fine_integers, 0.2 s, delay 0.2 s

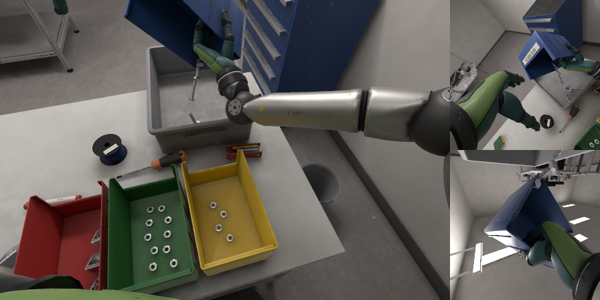R 652 154 328, 70 0 71, 28 92 -29, 0, tips 13 38 123, 20 50 124, 4 51 123, -14 51 122, -28 49 108. L 455 320 444, 0 0 -100, -99 -15 0, 96, tips 15 12 123, 21 -106 124, 4 -106 125, -13 -107 122, -28 -104 102. Camera 120 17 590, 55 13 -82, 23 -97 0
65221,15414,32784,-1660,7682,-3915,0,1263,3763,12335,2047,5019,12417,403,5118,12344,-1358,5097,12188,-2794,4853,10815,45502,32043,44388,23867,-20429,5,9600,1500,1194,12310,2112,-10562,12425,400,-10616,12531,-1257,-10692,12153,-2816,-10435,10224

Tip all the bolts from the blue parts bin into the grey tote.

64148,15899,33300,-1755,6609,-3948,0,1411,6589,10996,2047,4034,12021,478,4153,11863,-1113,4108,11712,-2694,4641,10711,45476,32027,44402,23867,-20430,10,9600,1500,1194,12310,2112,-10562,12425,400,-10616,12531,-1257,-10692,12153,-2816,-10435,10224
